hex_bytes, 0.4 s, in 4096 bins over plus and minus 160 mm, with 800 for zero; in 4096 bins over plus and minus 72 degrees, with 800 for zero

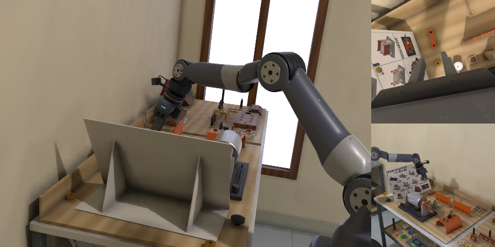R -58 432 1347, -37 92 13, 32 -1 95, 38. Base. Camera 634, 3 28 96, 100 -9 0

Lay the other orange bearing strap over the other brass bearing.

80F7ECCBE7FC80C834A82800800800
